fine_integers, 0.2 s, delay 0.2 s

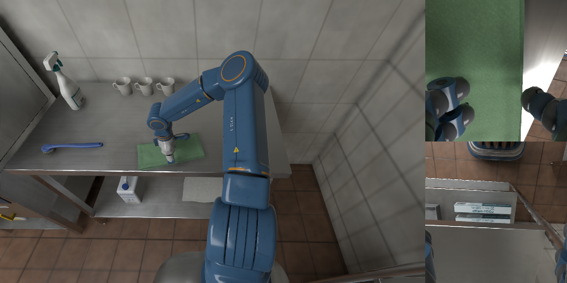R 379 11 1100, 0 0 -100, 0 100 0, 115, tips 0 -72 116, 15 70 117, -15 70 117. L -204 554 951, -2 6 -100, 26 -96 -6, 44, tips 0 34 116, 15 -33 117, -15 -32 118. Camera -20 75 1636, -1 62 -79, 100 1 0
37904,1082,110048,-13,-31411,-3,11460,0,-7163,11576,1531,7044,11743,-1531,7044,11743,-20375,55387,95054,-30533,-4109,120,4410,0,3420,11589,1517,-3262,11735,-1524,-3238,11763

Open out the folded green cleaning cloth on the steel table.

37867,1090,110057,-13,-31413,1,11460,0,-7162,11576,1532,7043,11744,-1532,7043,11744,-20343,55341,93152,-30527,-4127,109,4396,0,3390,11590,1474,-3189,11765,-1524,-3217,11796
